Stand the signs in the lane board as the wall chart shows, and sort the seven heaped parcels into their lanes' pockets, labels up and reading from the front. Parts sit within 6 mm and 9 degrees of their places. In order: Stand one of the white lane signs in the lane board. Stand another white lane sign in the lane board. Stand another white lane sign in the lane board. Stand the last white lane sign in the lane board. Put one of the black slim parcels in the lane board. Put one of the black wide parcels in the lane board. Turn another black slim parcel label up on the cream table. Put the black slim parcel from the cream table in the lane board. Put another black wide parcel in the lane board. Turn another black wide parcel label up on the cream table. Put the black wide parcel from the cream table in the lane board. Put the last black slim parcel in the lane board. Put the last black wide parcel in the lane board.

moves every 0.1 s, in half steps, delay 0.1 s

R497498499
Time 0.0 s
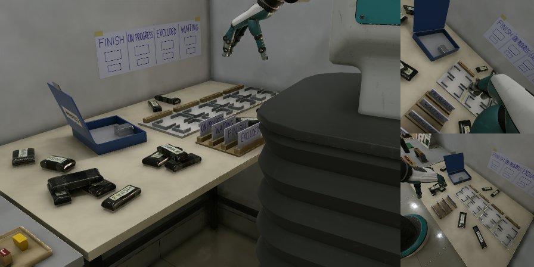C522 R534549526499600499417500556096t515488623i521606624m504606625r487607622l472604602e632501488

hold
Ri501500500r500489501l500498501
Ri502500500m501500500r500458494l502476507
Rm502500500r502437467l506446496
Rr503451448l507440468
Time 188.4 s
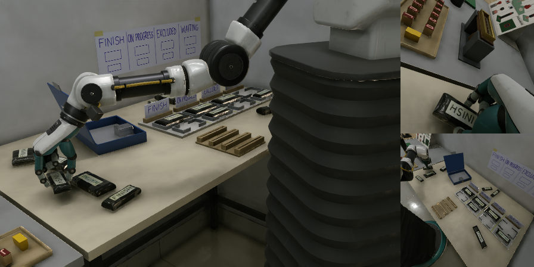C522 R419603457500600499412499452019t515523624i516569625m506544564r490541557l479540552e518545481

R556482558500466500500r500502499l500501500
R561490563500462500500
R563492562500462500500
R561490563499462498500
R559490561499462498500
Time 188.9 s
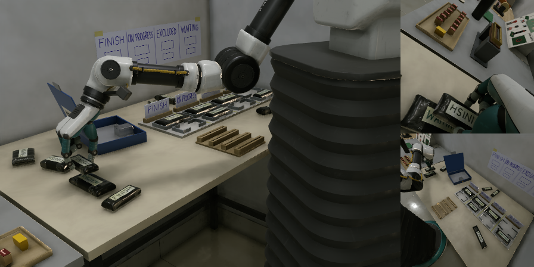C522 R431600470500600500428499431020t515523624i516569625m506545563r490543556l478541551e526553496

R557492564499462498500
R556494564500462500500
R556494566500462500500
R558494566499462498500
R556494566499462498500
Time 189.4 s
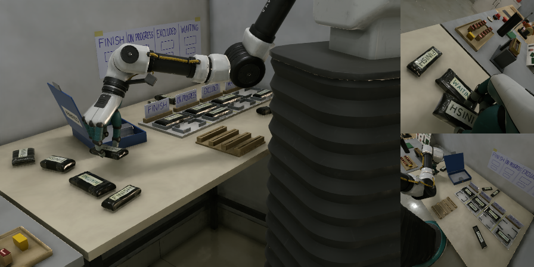C522 R445598485500600500453500412020t515523624i516569625m506545563r490543556l478541551e533553516

R554496567499464498500
R552496568499464498500
R552496568499462498500
R552494568498462501500
R550496568498464501500
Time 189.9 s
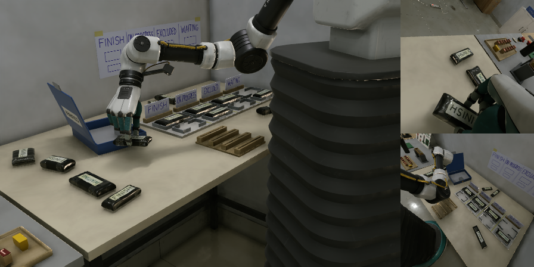C522 R457598502501600500482500402020t515523624i516569625m506545563r490543556l478541551e537547535

R551498570500464500500
R551498570501462497500
R549496569499462498500
R549496569499462498500
R547498571500464500500
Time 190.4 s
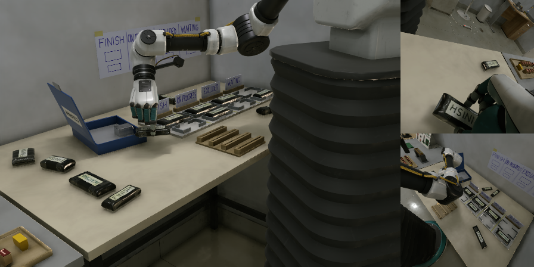C522 R469598518500600500512499401019t515523624i516569625m506545563r490543556l478541551e541538550

R547500569500464500500
R545498570500464500500
R543498570500462500500
R543498572502462499500
R543500572501462497500
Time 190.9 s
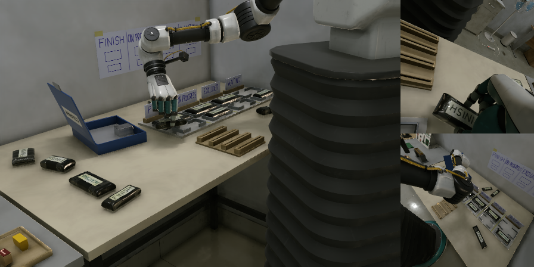C522 R480598535500600499542499409019t515523624i516569625m506545563r490543556l478541551e543529558

R543498570501464497500
R541500565500466500500
R538500562500470500500
R534500554502472499500
R524506543502478499500
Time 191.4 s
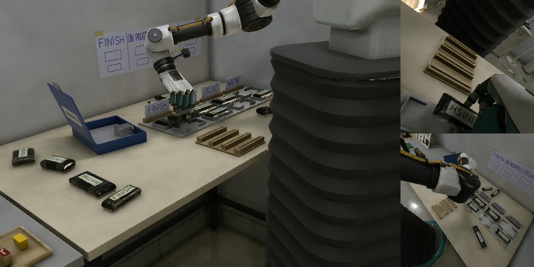C522 R489599552500600499566499425019t515523624i516569625m506545563r490543556l478541551e544524563

R517518526502484499500
R510528514
R505526503
R502518499
hold
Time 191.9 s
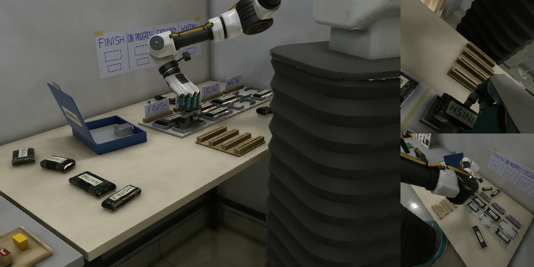C522 R493604559501600500574499433019t515523624i516569625m506545563r490543556l478541551e545527561

hold
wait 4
R499496498
hold
hold
hold
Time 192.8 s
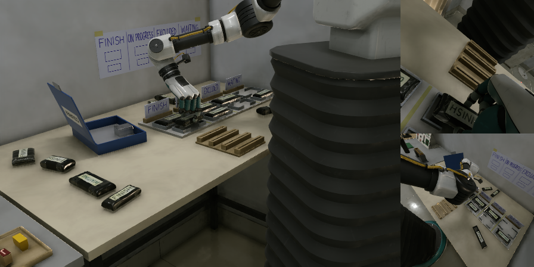C522 R493605559501600500574500433019t515523624i516569625m506545563r490543556l478541551e544528560

R501500496
R499504496498500501500
R499508496
R499508498
R499508498
R501510497
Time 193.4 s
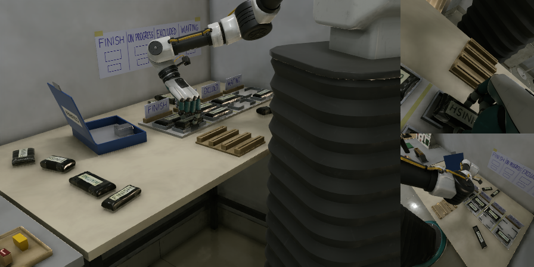C522 R492607559501600499574499433019t515523624i516569625m506545563r490543556l478541551e544530558

R501510497
R502508499
R499506498
R501502497
R501496497
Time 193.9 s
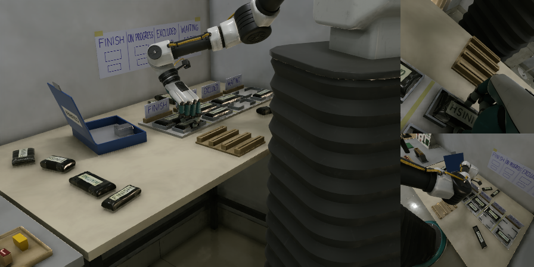C522 R492609559501600499574499433019t515523624i516569625m506545563r490543556l478541551e543532556

hold
hold
hold
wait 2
Rt503520495i502481495
Rt501509498i500491498
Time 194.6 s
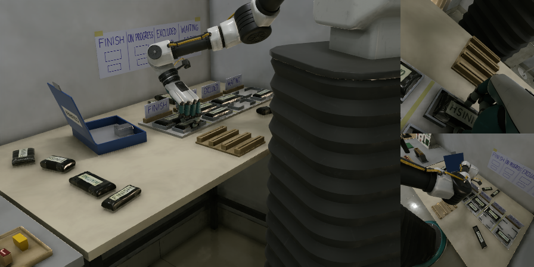C522 R492609559500600499574499433019t515523624i516569625m506545563r490543556l478541551e543532556

Rt500499500i500501500
Rt500497500i501502500
Rt500496500i501504500
Rt500494500i500507500m500499504r500499502l500499502
Rm500500506r500500504l500498505
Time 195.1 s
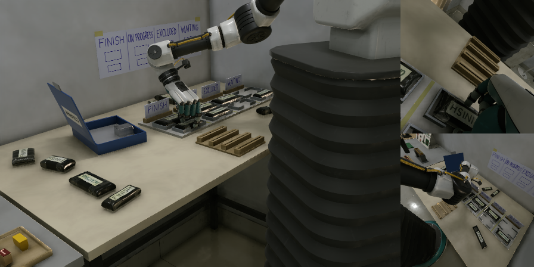C522 R492609559501600499574499433024t515520624i516572625m506545563r490543556l478541551e543532556

Rt500497500m500500506r500499504l500499504
Rm500500506r500497504
Rm500499505r500497504l501500502
Rr500499505
Rm500500502l500500502
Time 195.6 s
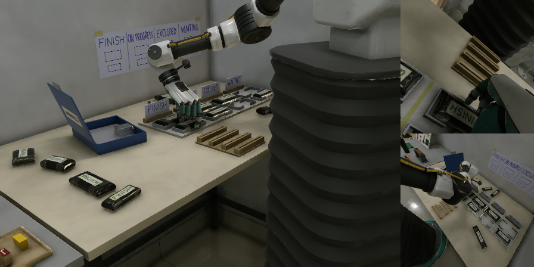C522 R492609559501600499574499433031t515515624i516578625m506544572r490540562l478540556e543532556

Rr500500502l500500502
Rr500500501
R501492497
R501480497l500500501
R498464494
R493452485501506502500
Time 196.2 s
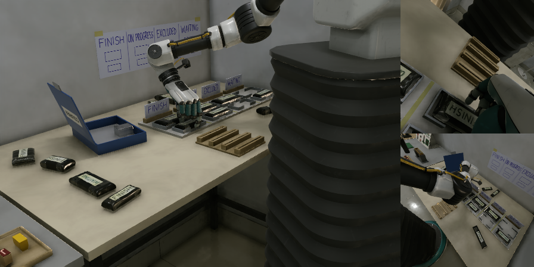C522 R492608559501600499574499433031t515515624i516578625m506544574r490540566l478540559e543531557

R486454469500514500500
R477466446500524500500
R467482428500532500500t500492500i500509500
R462490419500536500500t500489500i500511500
R462494419500536500500
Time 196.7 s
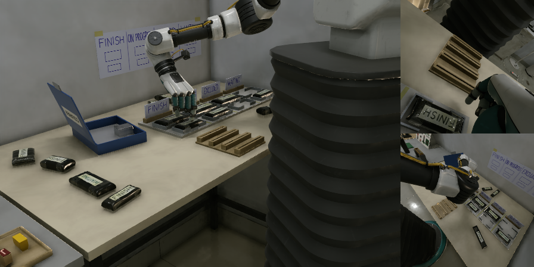C522 R488600550500600500564500423034t515513624i516581626m506544574r490540566l478540559e544526561

R462494419500536500500
R462494419500536500500
R461492420500534500500
R457492423498534501500
R457492423498536501500
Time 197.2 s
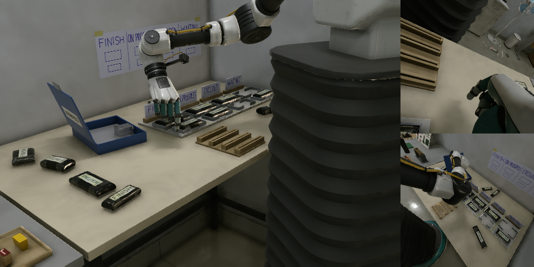C522 R479600532501600500539500408048t515504624i516589625m506544574r490540566l478540559e543533556

R457494421500536500500
R457494421500536500500
R455494424501534502500
R456496426501536502500
R457496428501534502500
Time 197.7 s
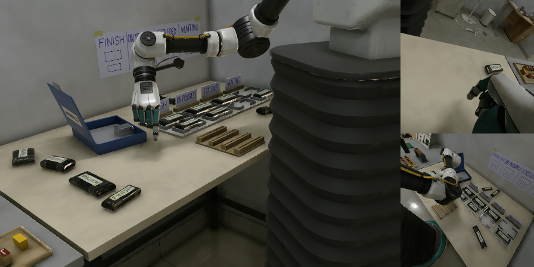C522 R468599513501600500511499401048t515504624i516589625m506544574r490540566l478540559e540541546

R456498426500536500500
R454498426500536500500
R455498428500536500500
R453498429501534502500
R453498429501534502500
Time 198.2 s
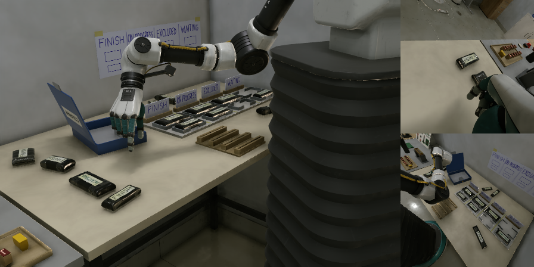C522 R457599496501600499481499402048t515504624i516589625m506544574r490540566l478540559e537550530

R453498429503534501500
R453500431502536499500
R451500431500536500500
R451500431501534502500
R453500435501532502500
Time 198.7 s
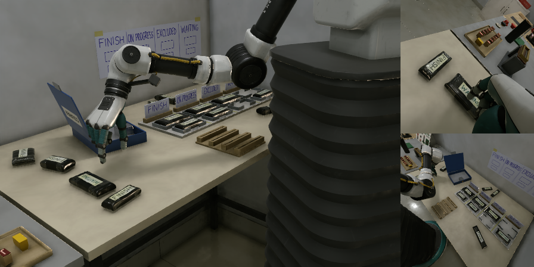C522 R446599480502600499454500411048t515504624i516589625m506544574r490540566l478540559e533554511

R456502440501530502500
R462510451501526502500
R475526466503518501500
R488540481
R498544494500504500500
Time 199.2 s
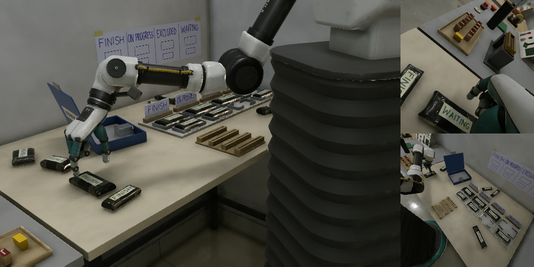C522 R435602467501600499435500424048t515504624i516589625m506544574r490540566l478540559e528553495

R502536499
R502528499
R502518499501500502500
hold
R504500499
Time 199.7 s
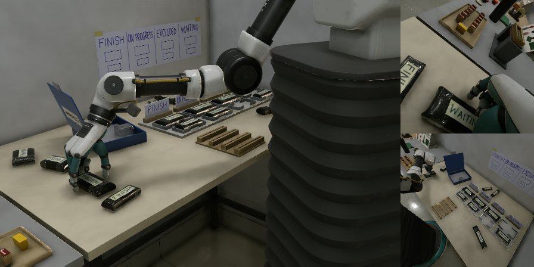C522 R435611466501600499434500425048t515504624i516589625m506544574r490540566l478540559e527553493

hold
hold
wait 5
Rt500507500i500495500
hold
Ri499495500
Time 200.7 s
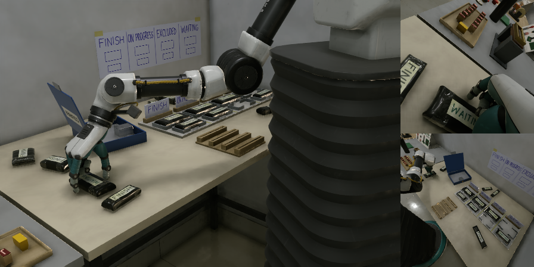C522 R435612466501600499434500425046t515505624i516588625m506544574r490540566l478540559e527553493

Rt499505500i499495500
Rt500504500i500495500
Rt500504500i500495500
Rt500504500i500495500
Rt500501500i500498500
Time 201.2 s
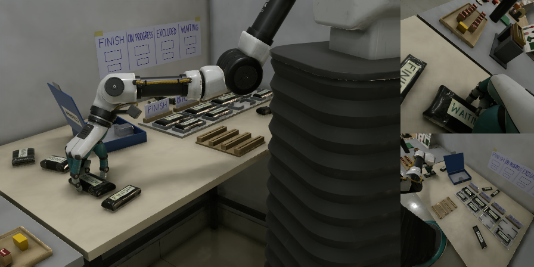C522 R435611466501600499434500425033t515513624i515579626m506544574r490540566l478540559e527553493

Rt501509499i501490499m500500498r500500498l501500499
Rt501518498i502483497m500500497r500500497l501500497
Rt501522497i502479496m500500497r500500497
Rm500500497r500500497l501500498
R502498499t501523496i502478496m500500497r500500497l500500498
Rm500500497r500500497l500500498
Rm500500497r500500497l500500498
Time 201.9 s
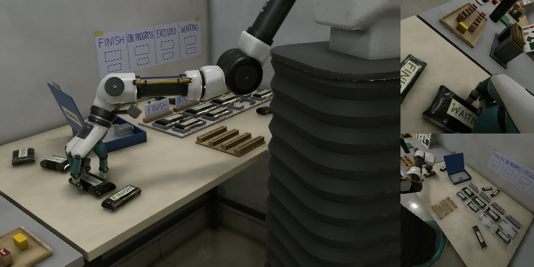C522 R435611466501600500434500425031t515515624i515578625m506544569r490540562l479540556e527553493

hold
R504490499m500500497r500501497l500501498
R504480499
R506464498m500500497l500501498
R508450500m500501498r499501499
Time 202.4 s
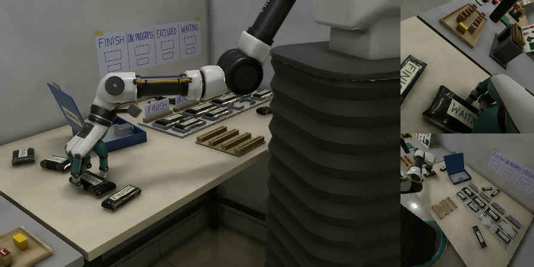C522 R435610466501600500434500425031t515515624i515578625m506544565r490541557l479541553e528553493

R515444500
R522446497
R524456497r500502499l500501499
R520464496
R512478498
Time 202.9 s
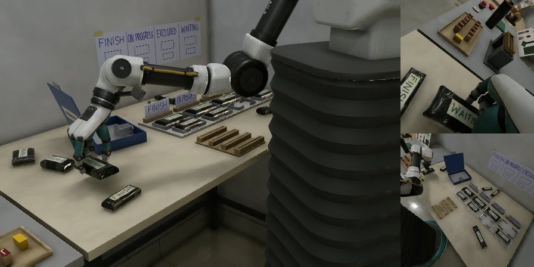C522 R438599466501600499434500425031t515515624i515578625m506545563r490542556l478541551e531555495

R506488498
hold
hold
hold
hold
B499499496
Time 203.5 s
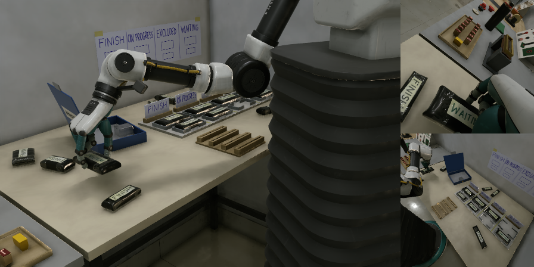C522 R440597466501600499434500425031t515515624i515578625m506545563r490543556l478542551e532556495

B496497486
B492494472
B488491458
B484488447
B481487438
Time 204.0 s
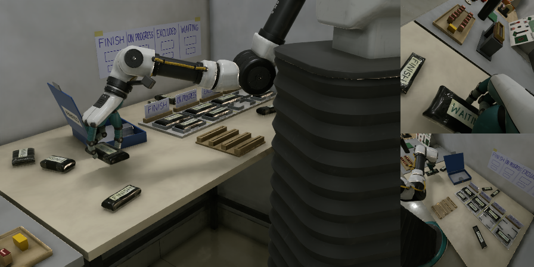C522 R444597483501600500427500432031t515515624i515578625m506545563r490543556l478542551e538556502

B479485430
B478484424
B477484422
B476484421
B477484423
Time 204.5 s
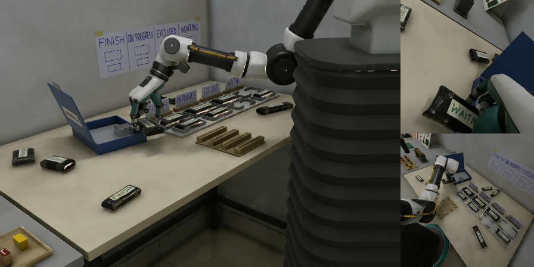C522 R466597530501600499412500453031t515515624i515578625m506545563r490543556l478542551e560556522

B479485430
B481487437
B485489447
B488491456
B491494469
